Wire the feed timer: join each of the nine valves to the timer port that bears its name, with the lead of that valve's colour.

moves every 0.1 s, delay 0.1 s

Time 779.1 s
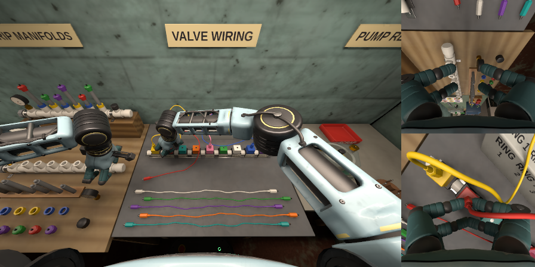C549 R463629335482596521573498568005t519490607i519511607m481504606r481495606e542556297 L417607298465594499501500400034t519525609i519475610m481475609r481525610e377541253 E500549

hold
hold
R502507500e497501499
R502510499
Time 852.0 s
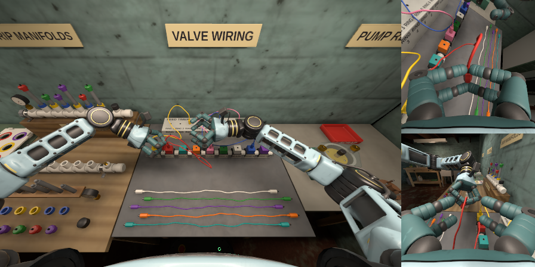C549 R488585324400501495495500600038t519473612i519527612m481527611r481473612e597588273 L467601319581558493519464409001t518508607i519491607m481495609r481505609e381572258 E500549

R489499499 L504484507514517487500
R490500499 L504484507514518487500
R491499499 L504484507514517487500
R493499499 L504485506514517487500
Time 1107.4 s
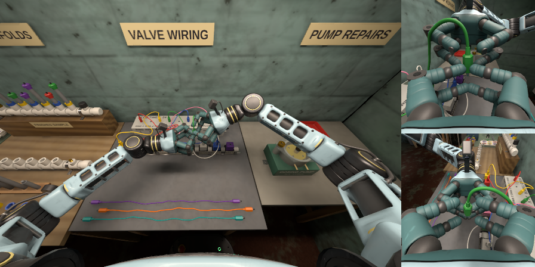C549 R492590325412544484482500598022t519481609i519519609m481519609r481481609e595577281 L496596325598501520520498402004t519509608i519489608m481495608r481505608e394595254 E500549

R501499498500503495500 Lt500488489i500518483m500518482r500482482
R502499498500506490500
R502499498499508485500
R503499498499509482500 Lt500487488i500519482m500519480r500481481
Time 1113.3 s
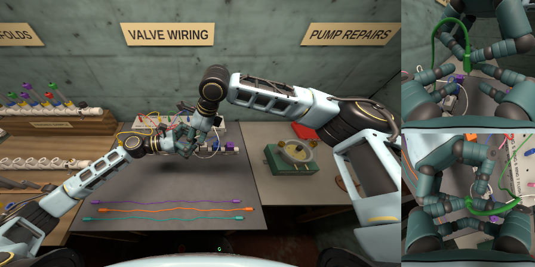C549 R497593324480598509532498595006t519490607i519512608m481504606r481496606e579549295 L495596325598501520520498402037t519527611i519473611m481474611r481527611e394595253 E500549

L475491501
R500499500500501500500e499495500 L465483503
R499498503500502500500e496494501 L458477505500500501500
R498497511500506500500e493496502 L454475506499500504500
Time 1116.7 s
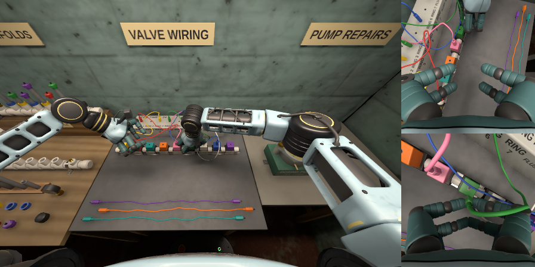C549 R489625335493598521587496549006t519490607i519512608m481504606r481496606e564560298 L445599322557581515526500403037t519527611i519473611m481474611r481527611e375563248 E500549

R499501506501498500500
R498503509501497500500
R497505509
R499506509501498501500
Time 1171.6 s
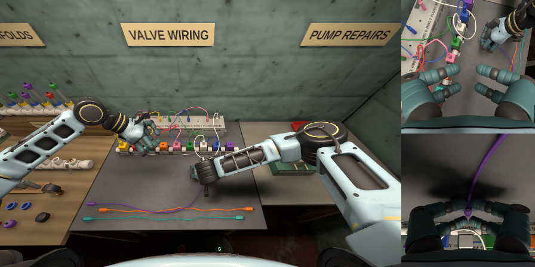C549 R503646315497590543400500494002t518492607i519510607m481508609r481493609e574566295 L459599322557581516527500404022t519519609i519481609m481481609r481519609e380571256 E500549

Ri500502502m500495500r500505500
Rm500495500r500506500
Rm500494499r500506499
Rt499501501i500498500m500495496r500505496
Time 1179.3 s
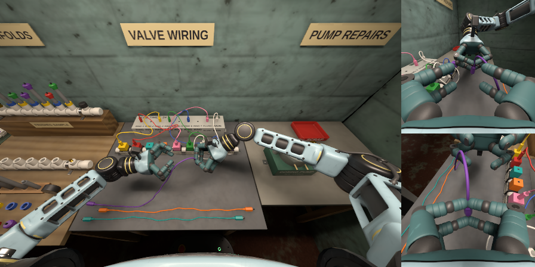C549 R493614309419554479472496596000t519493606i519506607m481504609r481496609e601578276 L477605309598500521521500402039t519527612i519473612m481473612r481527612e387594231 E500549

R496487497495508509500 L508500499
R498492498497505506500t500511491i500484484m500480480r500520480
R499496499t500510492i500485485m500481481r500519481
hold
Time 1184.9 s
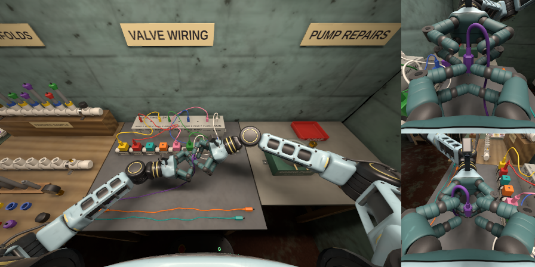C549 R492610308412544484482500598022t519481609i519519609m481519609r481481609e603579274 L496616309598504519519502402003t519510609i519491609m481495606r481506606e396603238 E500549

Lt500490492i500515488m500510492r500490492
hold
Lt500489492i500516487m500511491r500489491
hold
R500499499500500499500 Lt500489491i500517486m500511490r500488490
R500499499500502496500
R501499498499505492500 Lt500488490i500518484m500512489r500487489
R502499498499508487500
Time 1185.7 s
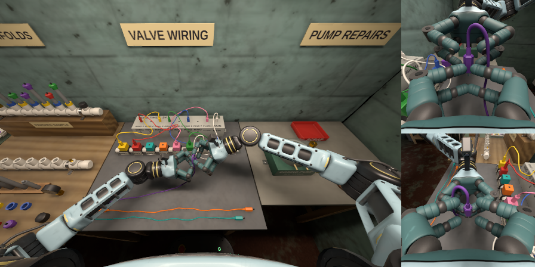C549 R492610308413547486484501599022t519481609i519519609m481519609r481481609e603578274 L496616309598504519519502402003t519510609i519491609m481495606r481505606e396603238 E500549

R503500497499510482500 Li500519483m500513488r500486488
R503499497499511480500 Lt500487489
R503499498499511479500 L500499499i500519482m500514487r500486487
R503499498499512479500
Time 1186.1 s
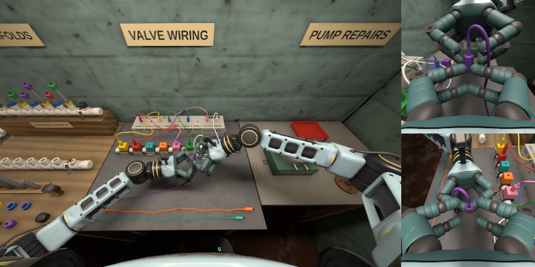C549 R493611308423564494495504600022t519481609i519519609m481519609r481481609e604570278 L496616309598504519519502402003t519510609i519491609m481495606r481505606e396603238 E500549

R503499498500512478500e489475518 Lt500486488i500520481m500515486r500485486
R503499498500513478500
R503500498500513478500t500499500 Lt500485487i500521479m500516485r500484485
R503500498499513478500
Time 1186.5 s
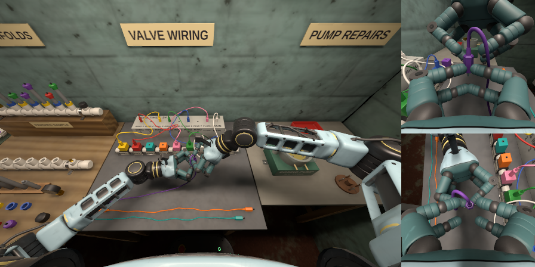C549 R494611308440580503510504599022t519481609i519519609m481519609r481481609e600563283 L496616309598504519519502402003t519510609i519491609m481495606r481505606e396603238 E500549

R503501498499512478500 Li500522478m500516484r500483484
R503502498499512478500
R503503498499512478500 Lt500484486i500522477m500517483r500483483
R502503498500511481500 Lt500484485i500523476m500517482r500483482
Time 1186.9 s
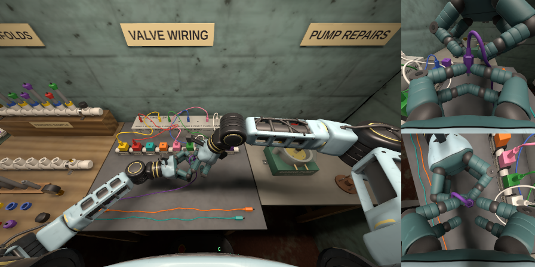C549 R496612307462592508524501597022t519481608i519519609m481519609r481481609e592558289 L496616309598504519519502402003t519510609i519491609m481495606r481505606e396603238 E500549

R502503498500509485500t500499501e476487513
R501502499500506490500 Li500523475m500518481r500482481
Lt500483484i500523474m500518480r500482480
Rt500499502
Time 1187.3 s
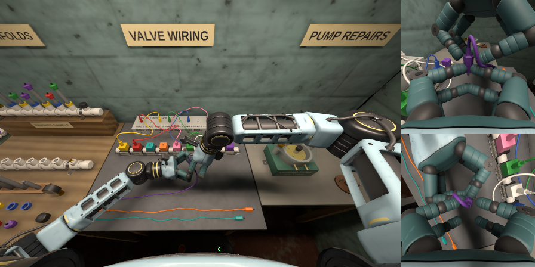C549 R497613307476596510532498595022t519481608i519519609m481519609r481481609e586555293 L496617309598504519519502402003t519510609i519491609m481496606r481505606e396603238 E500549

Lt500483483i500524473m500519479r500481479
hold
Lt500482483i500524472m500519478r500480478
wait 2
R501502499501500502500
R501503499501500503500t500498501
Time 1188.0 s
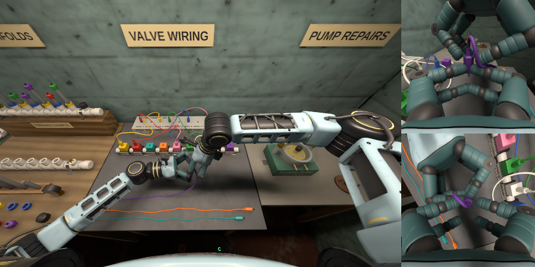C549 R497613307476597510532498595022t519481609i519519609m481519609r481481609e585555293 L496617309598504519519502402003t519510609i519491609m481496606r481505606e396603238 E500549

R501503499500500503500
hold
Rt500498502
R500501498
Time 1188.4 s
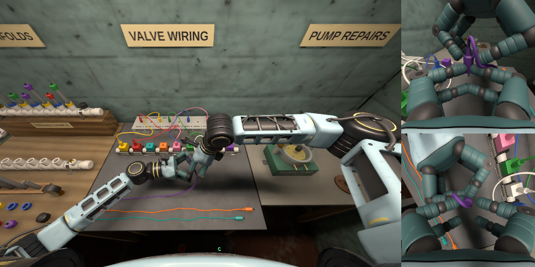C549 R497614307474596510533499595022t519481609i519519609m481519609r481481609e587556292 L496617309598504519519502402003t519510609i519491609m481496606r481505606e396603238 E500549

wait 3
Rt500504501i500495500m500495500r500505500
Rt500505500
Rt500505500i500495500m500495500r500505500
Rt500505500i500495500m500495500r500505500
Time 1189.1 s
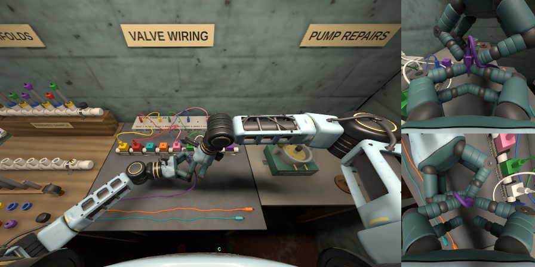C549 R497614307474596510533499595015t518485609i519516609m481515609r481485609e587556292 L496617309598504519519502402003t519510609i519491609m481496606r481505606e396603238 E500549

Ri500501500m500495500r500505500
Rt500504501i500501500m500495500r500505500
Rt500505501m500495500r500505500
Rm500495500r500505500
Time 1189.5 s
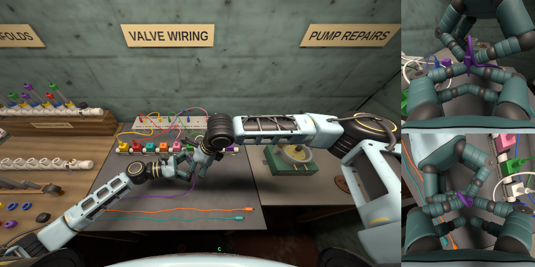C549 R497614307474596510532499595011t518489609i519516610m481510609r481490609e587556292 L496617309598504519519502402003t519510609i519491609m481496606r481505606e396603238 E500549

Rt500499500m500495500r500505500
Rm500495500r500505500
Rm500495500r500505500
Rm500494499r500506499
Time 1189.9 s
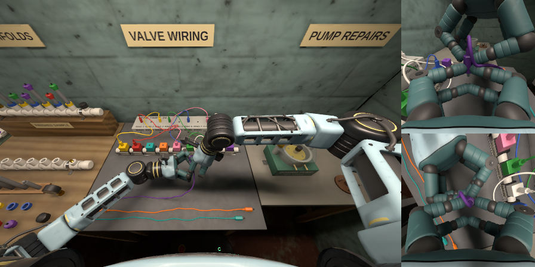C549 R497614307474596511532499595012t518489608i519516610m481506611r481494611e587556292 L496617309598504519519502402003t519510609i519491609m481496606r481505606e396603238 E500549

Rt500503499i500494497m500494495r500506495
Rt500510493i500483487m500484484r500516484
Rt500516486i500476476m500477471r500523471
Rt500517484i500476473m500476468r500524468
Ri500477475m500476470r500524470
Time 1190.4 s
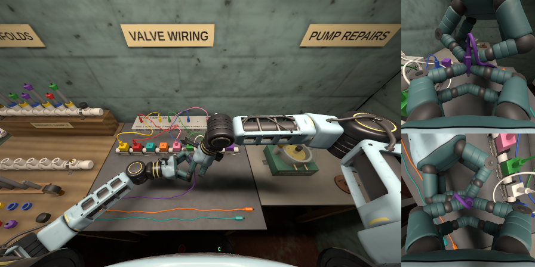C549 R497614307474596510532499595006t518491607i519513608m481504609r481495609e587556292 L496617309598504519519502402003t519510609i519491609m481496606r481505606e396603238 E500549

Rt500515486
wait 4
Lt500484485i500522475m500517481r500483481
Lt500496494i500510490m500504494r500496494
Lt500511501i500490500m500485503r500515503
Lt500517502i500482502m500478505r500522505
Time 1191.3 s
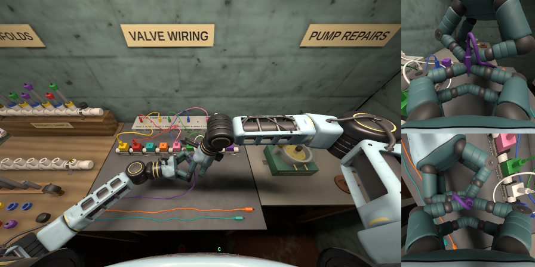C549 R497614307474596510532499595006t519491606i519513608m481504609r481496609e587556292 L496617309598504519519501402005t519512608i519491608m481493606r481507606e396603238 E500549

Lt500518503i500479503
Lt500512502i500486502
Lt500506501i500495501
Lt500504501
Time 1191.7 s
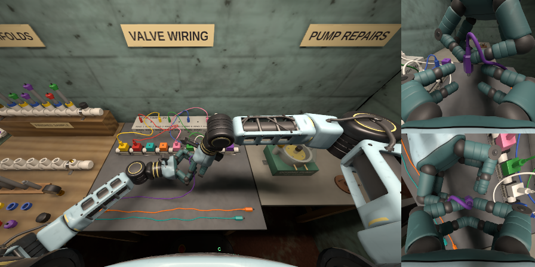C549 R497614307474596510532499595006t519491606i519513608m481504609r481496609e587556292 L496617309598504519519502402037t519527611i519474611m481474611r481526611e396603238 E500549

Lt500504501
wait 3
L499499498
L497499498
L491498498
L483495497
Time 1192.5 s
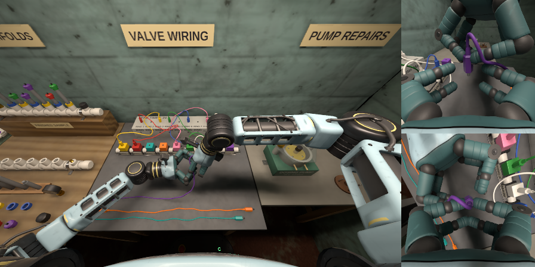C549 R497614307474596510532499595006t519491606i519513608m481504609r481496609e587556292 L495617309598504519519502402038t519528612i519473611m481474611r481527611e396603237 E500549

R502498501 L473489498t500500499
R505496504500502500500 L463482498
R513491511500506500500 L458475500500500501500
R522485520500510500500 L459471501499500504500
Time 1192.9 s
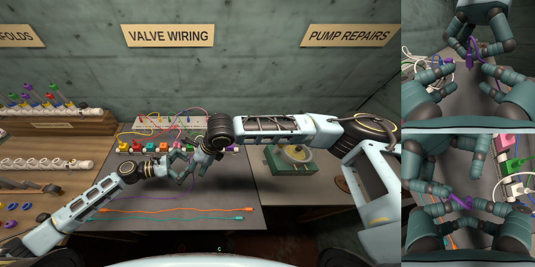C549 R497613308474596511533499594006t519491606i519513608m481504609r481496609e588556292 L486613309598504520520502402037t519527611i519473611m481474611r481527611e390597234 E500549

R532478530500515500500 L465472504498500508500
R540473537500519500500 L475477506497499513500
R546471542500521500500 L485483509496499518500
R548471543499522499500 L491488510495498521500
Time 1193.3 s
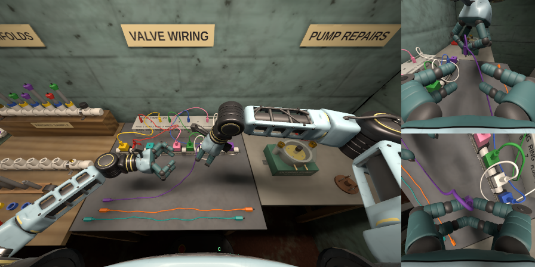C549 R507607318476596515548499587006t519491606i519513608m481504609r481496609e595553288 L475605310597515520520501402037t519527611i519473611m481474611r481527611e381585235 E500549

R548478540499523499500 L494490511495498523500
R547490533500523499500 L495491512494498524500
R546508524500523499500e519500486 L496491512494498524500
R545527515500523499500e520506484 L496492512494497524500
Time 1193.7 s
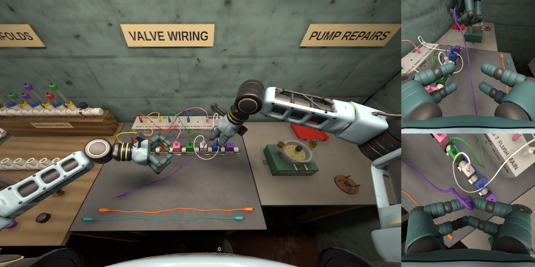C549 R523601331480596519569500573006t519491606i519513608m481504609r481496609e602551283 L473603314590540519521500402037t519527611i519473611m481474611r481527611e377575243 E500549

R542540508500522499500 L496492513495497525500
R536547504500520499500 L497492513495497525500
R526546503500515499500 L497492513495497524500
R516543503500510499500 L497493512494497523500
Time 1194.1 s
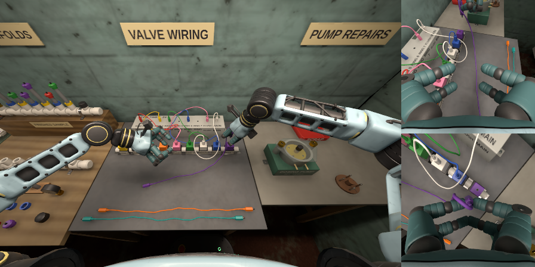C549 R535612334486596523584499554006t519491606i519513608m481504609r481496609e606554279 L471600318575563518523500403037t519527611i519473611m481474611r481527611e380574253 E500549

R508536503500506500500 L497494510495497520500
R503527503 L497495508496498516500
R500517502 L498496505498498511500
R500509500 L499497502499499507500
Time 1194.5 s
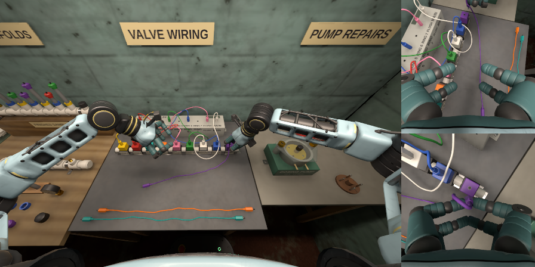C549 R538623336488597523588499548006t519491606i519513608m481504609r481496609e606558278 L470598321560579516526500403037t519527611i519473611m481474611r481527611e384574261 E500549

hold
hold
hold
hold
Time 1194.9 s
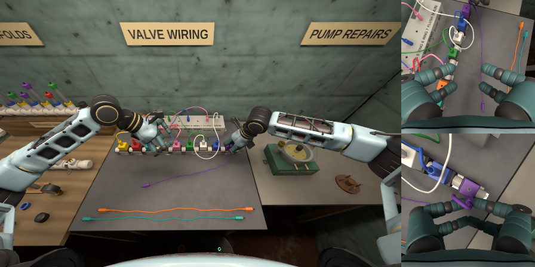C549 R538625336488596523588499548006t519491606i519513608m481504609r481496609e606558278 L469598322556581516527501404037t519527611i519473611m481474611r481527611e385574263 E500549

R499500502500499499500
R498500504500498499500
R496502507500497499500
R496503509500497499500
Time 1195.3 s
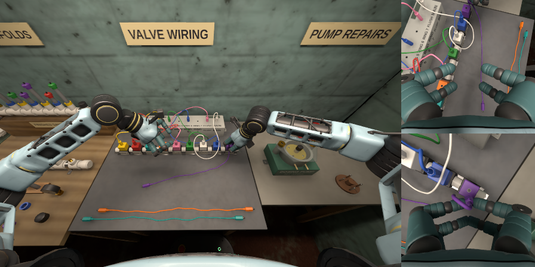C549 R538625337488597523587499550006t519491606i519513608m481504609r481496609e605559280 L470598322556581516527501404037t519527611i519473611m481474611r481527611e385574263 E500549

R496505508501497499500
R497507505
R499509502
R500510500e496501503
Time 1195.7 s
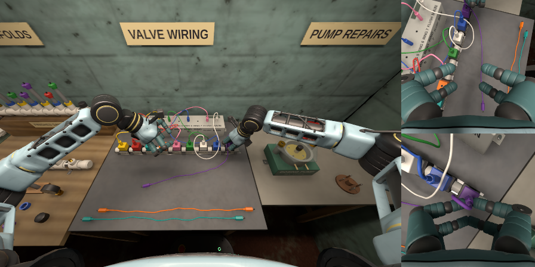C549 R537627339489597523586498552006t519491606i519513608m481504609r481496609e603560281 L470598322556581516527501404037t519527611i519473611m481474611r481527611e385574263 E500549

R500509499
R500508499
L500500499
hold
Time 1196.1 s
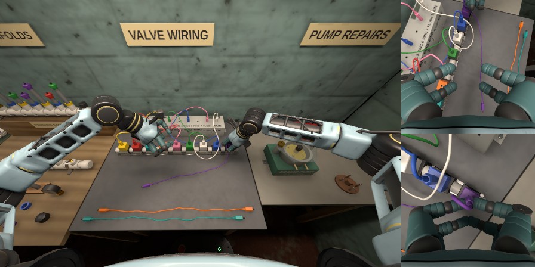C549 R537629340488596524585497552005t519491606i519513607m481504609r481496609e603560282 L470598322556581516527501404037t519527611i519473611m481474611r481527611e385574263 E500549

hold
R500507498
R500510498
R500514498
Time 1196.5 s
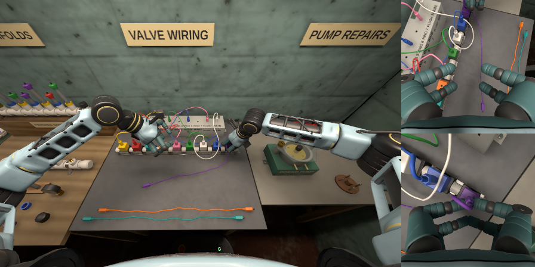C549 R537630340488596524585497552005t519491605i519513607m481504609r481496609e603560282 L470599322556581516527501404037t519527611i519473611m481474611r481527611e385574263 E500549

R500516499
R501516499
R501513499
R501512499498500499500
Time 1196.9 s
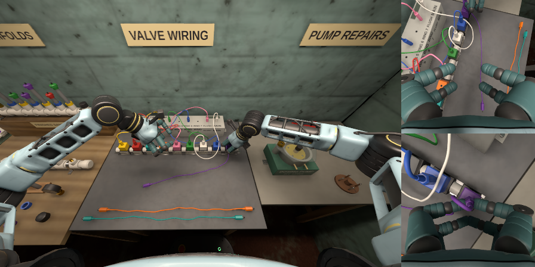C549 R537631341488596525585497552005t519492605i519513606m481504609r481496609e603561282 L470599323556581516527501404037t519527611i519473611m481474611r481527611e385574264 E500549

R501511499
R501507499
R501503499
R501500499
R501497499
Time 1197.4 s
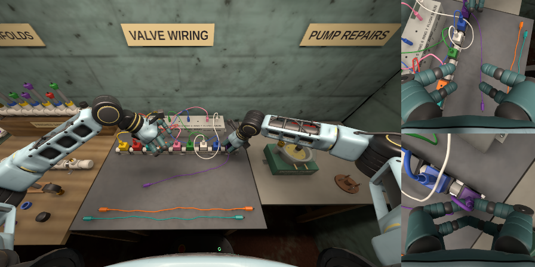C549 R537631340488596524585497552005t519492605i519513606m481504609r481496609e603561282 L470599323556581516527501404037t519527611i519473611m481474611r481527611e385574264 E500549

R500497499
hold
hold
R500498499
